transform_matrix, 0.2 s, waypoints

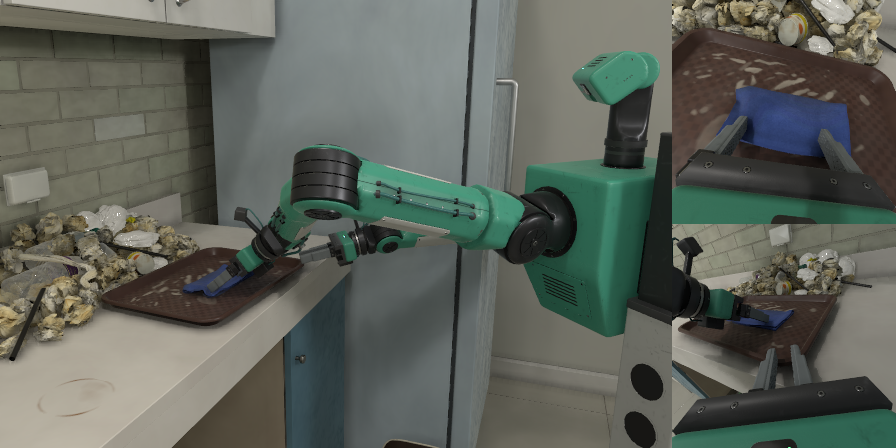R 542 477 34, 27 94 -23, 96 -28 0, 20. L 505 683 22, 55 53 -64, 69 -72 0, 100. Camera -737 995 481, 87 -41 -25, -43 -90 0
right matrix: 0.063 0.960 0.273 0.542 0.216 -0.280 0.935 0.477 0.974 0.000 -0.225 0.034; gripper: 0.020
left matrix: 0.459 0.694 0.554 0.505 0.447 -0.720 0.531 0.683 0.768 0.004 -0.640 0.022; gripper: 0.100

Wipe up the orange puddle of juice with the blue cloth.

right matrix: 0.067 0.960 0.273 0.542 0.230 -0.282 0.932 0.477 0.971 0.000 -0.240 0.028
left matrix: 0.473 0.682 0.558 0.488 0.438 -0.731 0.523 0.669 0.765 -0.003 -0.644 0.022
